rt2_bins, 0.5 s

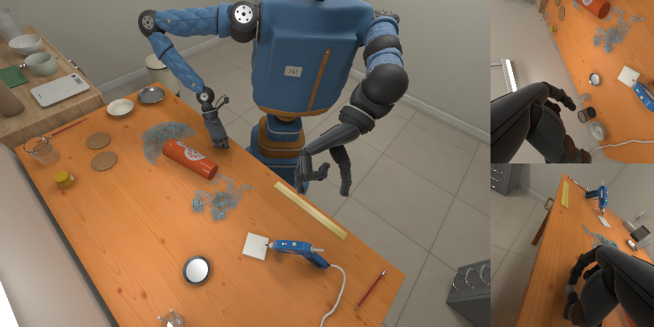R 295 -337 9, 0 0 -100, 91 41 0, 2, tips 17 33 107, 25 59 108, 6 45 64, -14 42 56. L 723 -97 381, 74 5 -67, 19 94 29, 46, tips 17 -4 123, 27 -88 125, 6 -44 74, -13 -40 66. Camera 958 -276 789, -59 5 -81, 1 100 5

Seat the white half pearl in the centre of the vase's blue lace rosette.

0 128 121 128 114 109 129 255 128 128 128 128 128 128 128 128 128 128 128 128 128 128 128 128 128 128 132 128 128 128 128 128 128 128 128 128 128 128 128
